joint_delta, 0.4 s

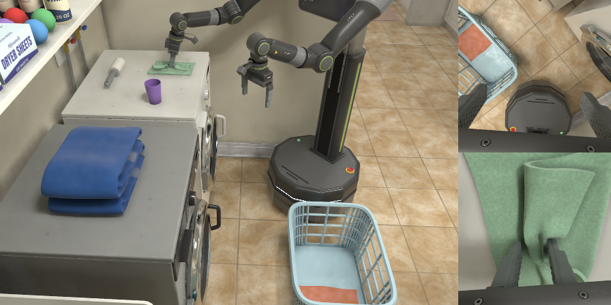R joints 25 37 69 27 -85 37, 570 -517 876, 18 -16 -97, 69 72 0, 30. L joints 46 -8 72 -2 -116 15, 603 81 972, 0 0 -100, 0 -100 0, 110. Torso joints 804. Camera 1517 951 1751, -51 -57 -64, -74 67 0

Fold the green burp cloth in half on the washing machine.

R501507520507479507503 L500500501500500500500
